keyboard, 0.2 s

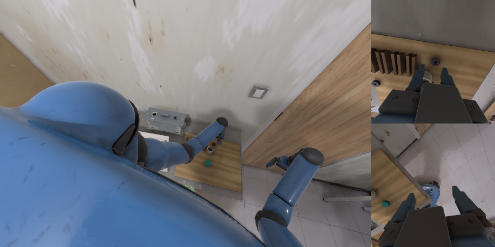R 516 720 181, 0 100 0, 79 0 -62, 94. L 221 845 439, -1 100 0, 96 1 -27, 43. Base. Head 38 55. Camera 936, 0 82 57, 100 0 0

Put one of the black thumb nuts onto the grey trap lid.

L> d5 f17 s3 q1 z2
